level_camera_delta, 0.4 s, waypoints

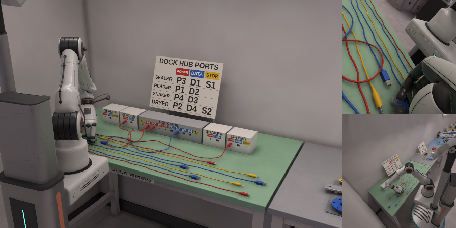R -420 829 1833, 0 100 0, 13 0 -99, 1, tips 21 51 154, 26 82 158, 9 64 89, -15 61 80, -31 60 72. Base. Camera 831, 0 35 94, 100 1 0

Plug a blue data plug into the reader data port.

R500500500500500500503t500498500i500502500m500499500r500500500l501500500 B500500500
